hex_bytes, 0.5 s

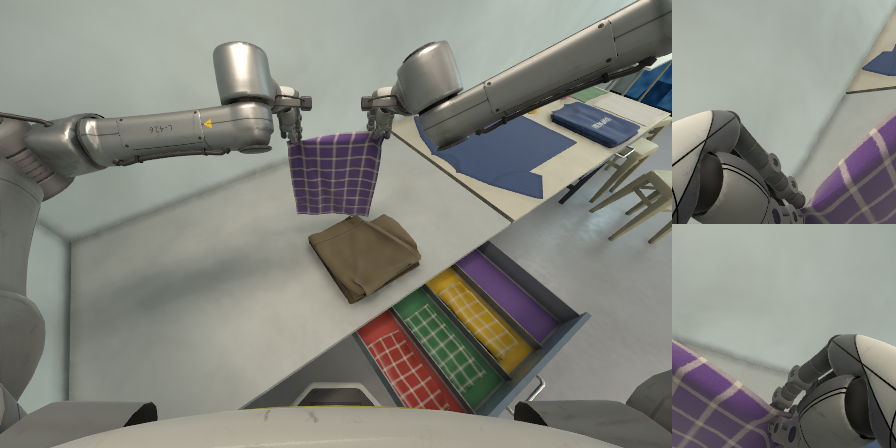R 98 343 535, -5 99 16, -11 -17 98, 0, tips 19 53 131, 27 66 137, 6 56 137, -11 51 132. L -97 342 534, 5 98 17, -9 17 -98, 0, tips 17 -40 135, 25 -54 136, 6 -53 136, -11 -52 131. Base. Head 0 52. Camera 1551, 0 79 61, 100 0 0

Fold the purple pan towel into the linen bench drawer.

7F37EC7F67F9803800FFF80080080080080080080080080080080080081380E7F3800800800FFF8008008008008008008008008008008008003424F3800800800
